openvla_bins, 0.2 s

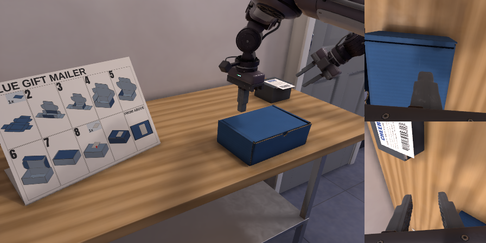R 466 -163 1086, -63 49 61, 43 87 -25, 37. L 185 -44 872, -1 89 46, -51 -40 77, 0. Base. Camera 498, 1 -89 -46

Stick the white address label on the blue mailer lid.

146 105 165 141 111 145 86 128 128 128 128 128 128 0 128 128 128
